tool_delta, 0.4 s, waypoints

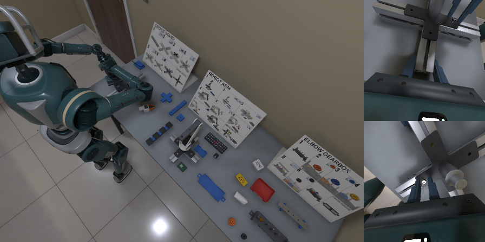R -369 1094 802, 0 100 1, 90 0 44, 18. L -422 1135 934, 52 68 -51, -70 0 -71, 40. Base. Camera 1158, 5 89 45, 100 -5 0

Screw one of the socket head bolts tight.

R501500500501500386500 L500501500499500500488 B500500500
